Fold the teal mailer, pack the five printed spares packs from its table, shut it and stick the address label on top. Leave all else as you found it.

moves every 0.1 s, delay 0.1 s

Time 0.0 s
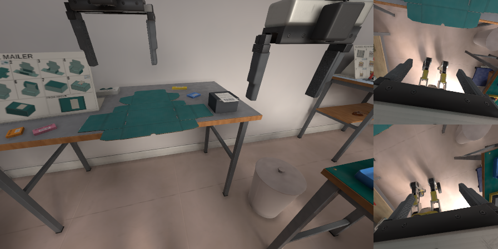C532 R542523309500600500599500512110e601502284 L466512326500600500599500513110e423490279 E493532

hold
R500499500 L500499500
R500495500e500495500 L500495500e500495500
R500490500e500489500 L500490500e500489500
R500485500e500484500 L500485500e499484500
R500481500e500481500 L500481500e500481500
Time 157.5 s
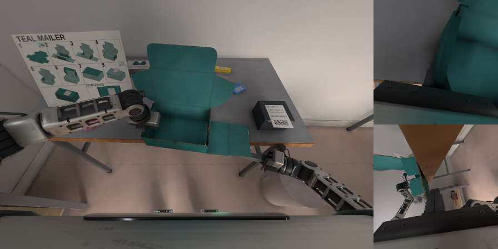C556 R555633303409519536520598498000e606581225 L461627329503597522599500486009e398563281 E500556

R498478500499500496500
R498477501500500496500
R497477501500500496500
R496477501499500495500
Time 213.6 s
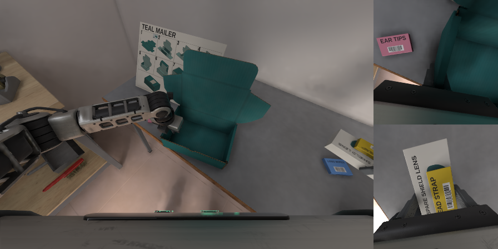C556 R635602285487598516575500566083e622496230 L482628327507598521593501463009e412568288 E500556

R499500504500499500500 L490500501500497500500 B498500491
R498500504 L491500500 B498500493
R498499504500499500500 L493500500500498500500 B499500495
R498499504 L495500500 B499500496
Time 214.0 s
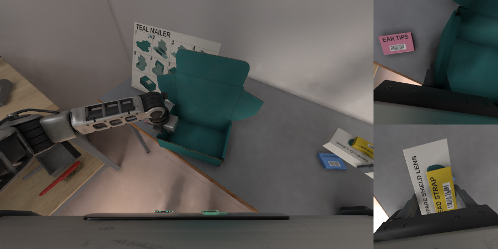C556 R634602287486598515574500567083e622497231 L478628327507598521594501466009e409567287 E500556

R498500504500499500500 L496500500
R498500503 L496499499501499500500
R498500503500499500500 L497499499
R499500503 L498500500
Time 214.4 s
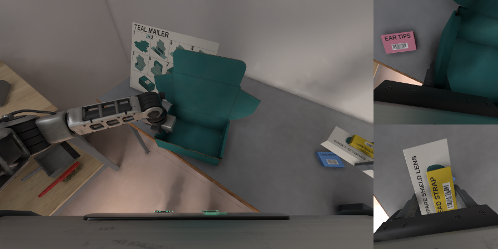C556 R633602288486598515573500568083e623497232 L476627327506598521595501468009e407567286 E500556

L500500500500500500500
L500500500
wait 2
R499500501 L499500500
R499500504 L498500500 B499500497
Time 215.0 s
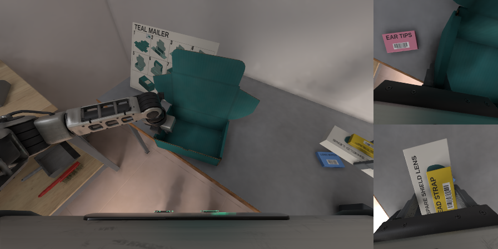C556 R633602289486598515573500568083e623497232 L475628327506598521595501468009e407567286 E500556

R498500506500499500500 L497500501500499500500 B498500492
R498500508 L496499502 B497500487
R497500510500498500500 L495499503500498500500 B496500484
R495499514500498500500 L493500503500498500500 B495500482
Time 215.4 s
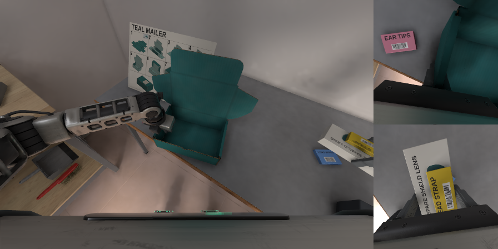C556 R633602291486598515573500569083e623498234 L474628327506598521595501469009e406567285 E500556

R493499517500497500500 L490500502500497500500 B495500480
R492500519500497500500 L488500502501497500500 B495500479
R491500520500497500500 L488500502501497500500 B495500480
R490500520500497500500 L487500501500496500500 B496500482
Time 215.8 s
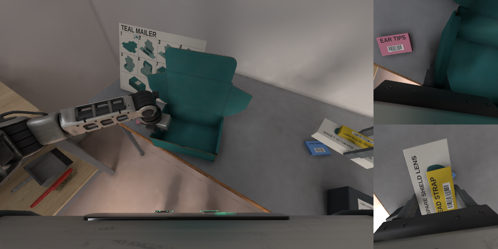C556 R630602298485598514570500572083e624501237 L470628329505598521596501473009e404566284 E500556

R490500519501496500500 L487500499500496500500 B496500485
R491500517501497500500 L488500499500497500500 B497500489
R492499514500497500500 L490500498500498500500 B498500493
R493499510 L492500498500498500500
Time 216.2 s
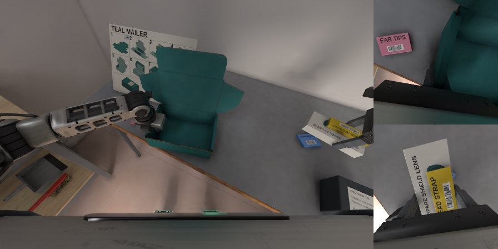C556 R626602306485598514566500575083e626506240 L465628329504598521598501478009e400565282 E500556

R494500508500498500500 L493500498500498500500
R496500507 L494499499
R498500504 L497499499501499500500
L499500500
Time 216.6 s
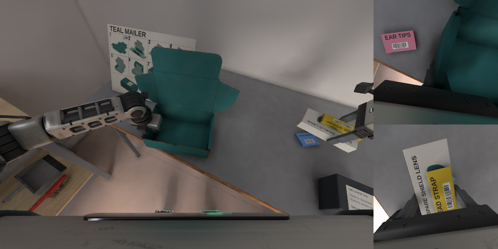C556 R623602310484598513564500577083e627510242 L462627328503598521598501480009e398565280 E500556

L500500500
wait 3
R499500501
B500500498
R499500502 L501500500 B499500497
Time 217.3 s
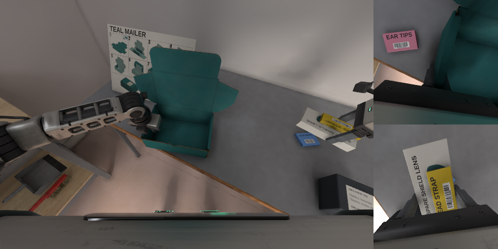C556 R623602311484598513564500577083e627510242 L462627328503598522598501481009e398565280 E500556

L502500501 B499500496
R499500503500499500500 L502500501500501500500 B499500496
R498500505 L502500501 B499500495
R497500507500499500500 B498500494
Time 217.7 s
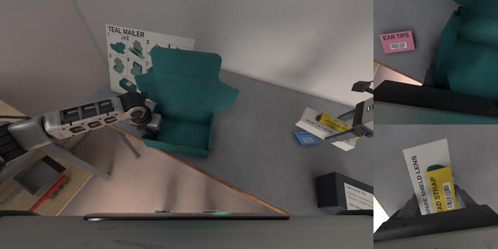C556 R623602311484598513563500577083e627511242 L462628328504598522598501481009e398565280 E500556

R496500507 L502499500 B498500492
R496500507500499500500 L502499500 B497500491
R496500508500498500500e500505505 L502500501501501500500 B497500491
R495499509 L501500501 B497500491
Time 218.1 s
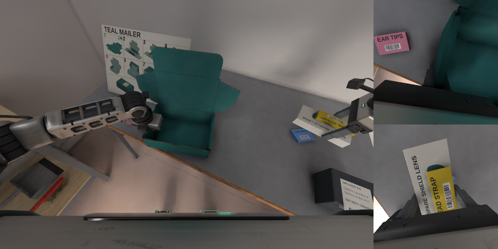C556 R621602314484598512562500578083e628515243 L463627328503598522598501480009e399565281 E500556

R494499511500498500500e498498512 B498500490
R494500512 L501499500 B498500489
R493500512501498500500 L502500500 B497500488
R493499512501498500500 B496500488
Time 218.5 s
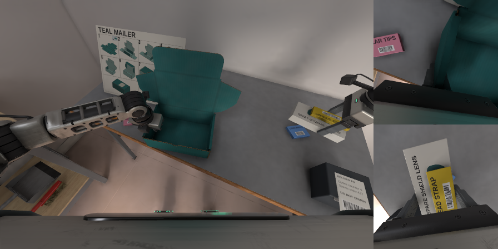C556 R619602319484598512560500580083e627514248 L463627328504597522598501479009e399565281 E500556

R492499512500498500500 L501500500 B496500488
R491500514500497500500 L501500501500501500500 B497500487
R491500515500497500500 B497500486
R491500514500497500500 B496500486
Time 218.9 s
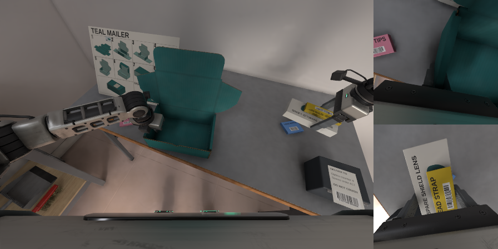C556 R615602324484598512557500582083e625512255 L464627328504598522598501479009e400565281 E500556

R490499514e495500515 B496500487
R489499514501498500500 B496500487
R490500515501497500500 B497500486
R490500515500497501500 B497500486
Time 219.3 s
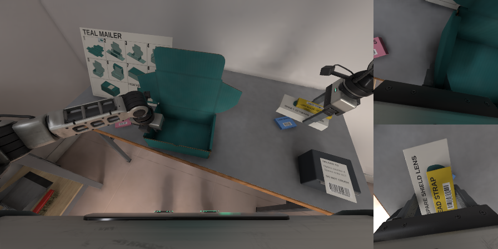C556 R611602330483598511554500584083e622511262 L464627328504598522598501479009e400565281 E500556

R490500514500497501500 B496500486
R489500514500497500500 B496500487
R489499513500497500500 B496500487
R489499514500497500500 B497500488
